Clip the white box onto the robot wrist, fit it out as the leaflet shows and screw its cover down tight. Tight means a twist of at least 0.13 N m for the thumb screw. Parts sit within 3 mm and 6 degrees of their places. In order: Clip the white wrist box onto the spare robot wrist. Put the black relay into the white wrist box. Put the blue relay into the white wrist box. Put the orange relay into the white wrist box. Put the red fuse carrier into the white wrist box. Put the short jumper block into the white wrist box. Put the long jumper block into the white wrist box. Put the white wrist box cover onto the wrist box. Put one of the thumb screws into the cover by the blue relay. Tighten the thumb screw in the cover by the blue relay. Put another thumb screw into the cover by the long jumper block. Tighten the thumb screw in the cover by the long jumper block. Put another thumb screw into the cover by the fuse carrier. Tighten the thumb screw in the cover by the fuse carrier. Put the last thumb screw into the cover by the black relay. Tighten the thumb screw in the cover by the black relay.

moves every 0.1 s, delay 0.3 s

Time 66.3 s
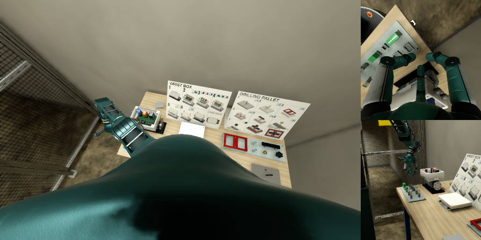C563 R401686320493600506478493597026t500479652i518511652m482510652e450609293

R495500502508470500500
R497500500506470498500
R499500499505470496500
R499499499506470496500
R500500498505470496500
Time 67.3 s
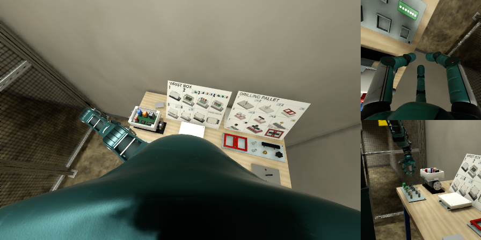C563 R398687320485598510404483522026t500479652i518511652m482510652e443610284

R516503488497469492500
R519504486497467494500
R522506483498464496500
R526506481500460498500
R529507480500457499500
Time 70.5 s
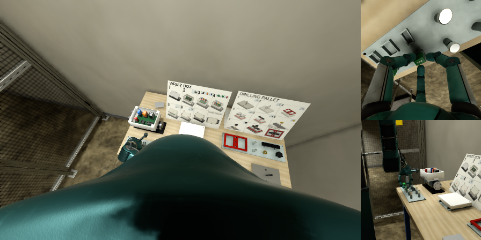C563 R433702294500600500529500404026t500479652i518511652m482510652e497645248

Rt500504500i496498500m504498500
Rt500499500i498499500m499500500
R500500500499500500500t500505497i493496496m508496496
Rt500512494i486492491m515491491
R500499500t500514493i484491490m518490489
R500491501t500511495i488493493m513492492
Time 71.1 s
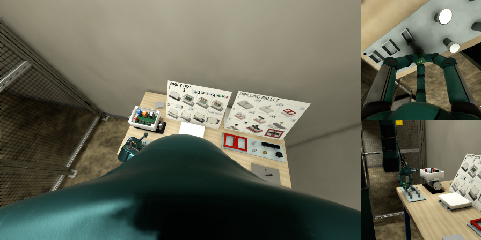C563 R433702294500600500529500404018t500482653i514508653m485509653e497645248

R500481502i489494494
R501475509m513492493
R502473517
R502470526500501500500
R502467532
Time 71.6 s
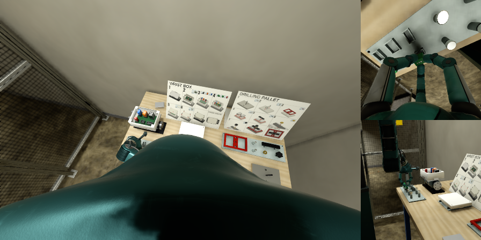C563 R433697295500600500529500404014t500484652i512507651m487508652e497645248

R502464536500501500500
R503463537500501500500
R503463538
R504464539500501499500
R504470543500501499500
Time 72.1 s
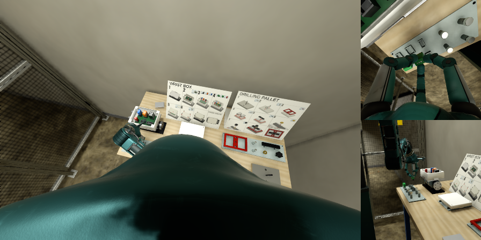C563 R434680310499600500528500404014t500484652i512507651m487508652e490644254

R504479545
R504496544m513491492
R503510538501499500500m513491492
R502519523501498500500t500511495i489493494m514490492
R501518509501498500500t500513494i487492493m515489491
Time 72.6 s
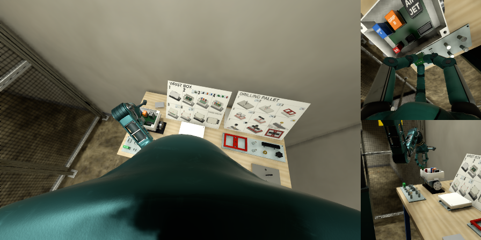C563 R436665332500600499526499404014t500484652i512507651m487508652e480639270

R500512501t500514493i485491491m517488489
Ri485491491m517488489
R500501500i485491491m517488489
Rm517488489
Rm517488489
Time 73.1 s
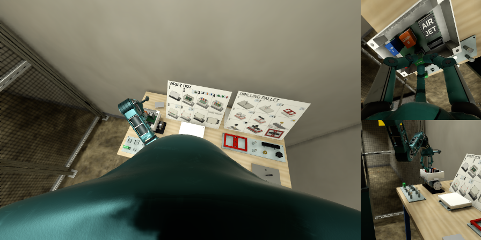C563 R436672340500600500529500404014t500484652i512507651m487508652e479637274

Rm517488489
Rm517488489
Rm517488489
Rt500517491i482489489m520486486
R499502500t500523486i475485481m527482478
R499504500t500524485i474484480m528481477
R500506499m528481477
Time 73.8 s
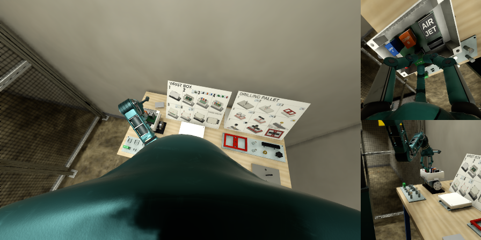C563 R436673340500600500528500404014t500484652i512507651m487508652e479637274

R501507499m528481477
R501508499i475485481m528481477
R501508499i475485481m528481477
R501509500i475485481m528481477
R501510500i475485481m528481477
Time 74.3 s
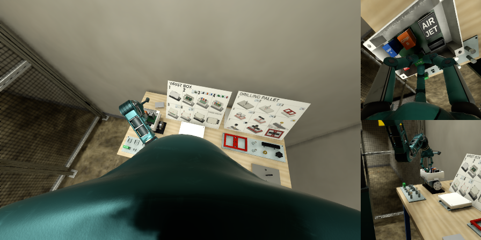C563 R436675340500600500528500404012t500485651i511507651m487507651e480638274

R501512499t500525485i473484480m529480476
R500515499i474484480m529480476
R500515500t500524486i472484478m530483477
R500516500499499499500
R500517500
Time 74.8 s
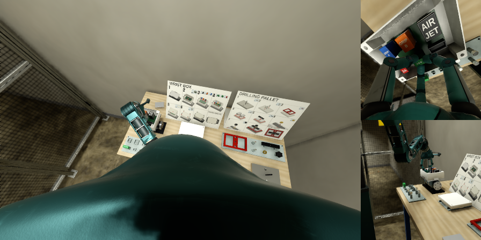C563 R436678341499600501528501404012t500485651i511506650m487507651e480638274

R500516500
R500511500
R500507500
R500503500
R500500500
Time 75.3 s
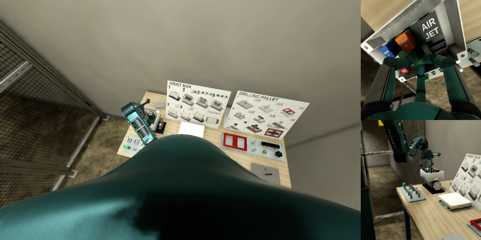C563 R435678341499600502529503404012t500485651i511506650m487507650e480638274

R500500500
hold
hold
Rt500513493i485491490m517490490
R500500500t500501500i499500500m501500500
Rt500499500i501500500m499500500
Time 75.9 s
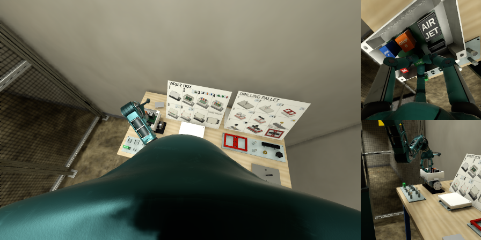C563 R436677340500600501529501404012t500485651i511506650m487507651e481638273

Rt500499500i501501500m499501500
Rt500499499i501501499m499501499
Rt500499499
R499500500
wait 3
R500494500
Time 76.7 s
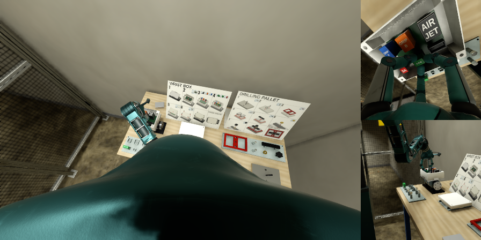C563 R436677340500600501529500404018t500481651i514508650m484509651e481638273

R500485500500501500500
R496482493
R488486482t500499501i503502501m498501501
R480495470499500500500t500498501
R474505462t500498501i504502502m497502501
R472516459t500498501m498501501
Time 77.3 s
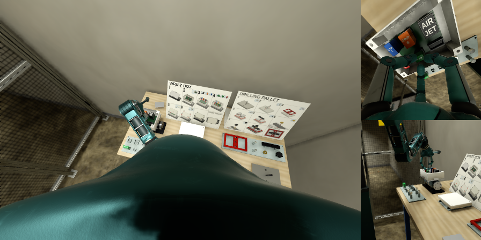C563 R436672339500600501528501404019t500481651i514508650m484509651e479638273

R472524460500499500500i502501501
R474529462
R475531463
R476532465
R477531468
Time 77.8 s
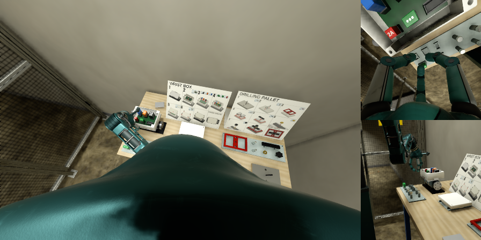C563 R423676321500600500529500404025t500479652i518510652m482511652e478640265

R481526473
R486519480
R492511488
R497505495
hold
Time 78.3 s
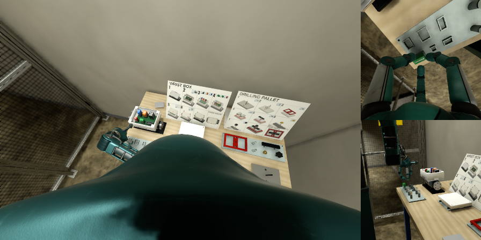C563 R412692303500600500529500404026t500478652i518511652m481511652e476640258

hold
hold
hold
R500507500
R500514500
R500517499500501500500
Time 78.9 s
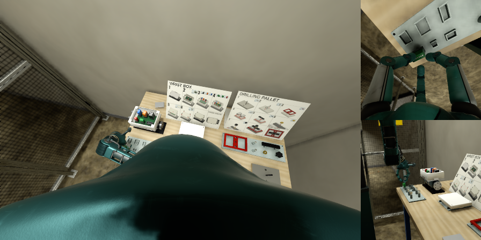C563 R410695300500600500529500404026t500478652i518511652m481511652e475640257

R500514499
R500508500
R500503500
hold
R500500500
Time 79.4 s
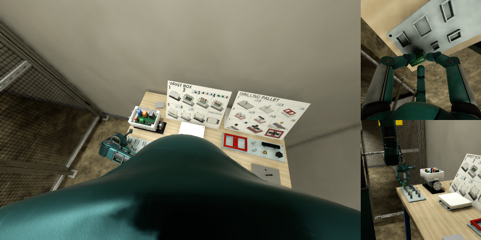C563 R409701300500600500528500404026t500478652i518511652m481511652e475640257

Rt500503500i498499500m502499500
Rt500505500i496498500m504498500
hold
Rt500505500i496498500m504498500
Rt500501500i496498500m501500500
Ri499499499m502499499
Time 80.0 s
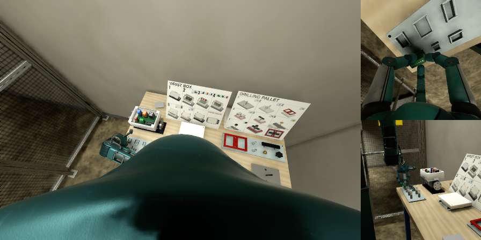C563 R409702300500600500528500404021t500482652i516509652m484510652e475640257

Rt500507496i492495495m509495495
Rt500513494i485491491m517490491
R500498500t500517491i481489488m520488487
R501489500m519489488
R502480502t500515492i483490490
R509474508
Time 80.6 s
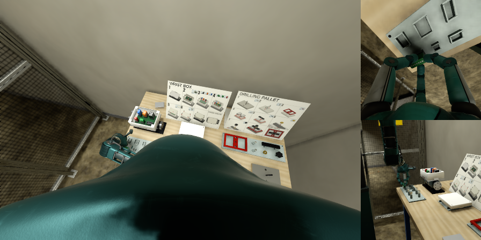C563 R409702300500600500528500404015t500484652i513508651m486508652e475640257

R517472515
R525469522
R530466527
R532464529
R533464529
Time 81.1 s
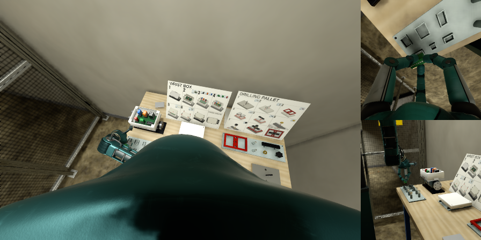C563 R413692303500600500528500404014t500485652i512507651m486508652e477641258

R533464529
R534466530500501499500
R536472532500502499500
R538480534500502500500
R538495534
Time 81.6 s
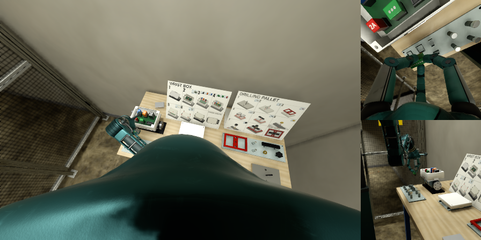C563 R429674318499600500528500404014t500485652i512507651m486508652e482641262

R534509530
R523518519500498499500i484491490m518488488
R510520508500497499500m518488488
R502514502m518488488
Rm518488489
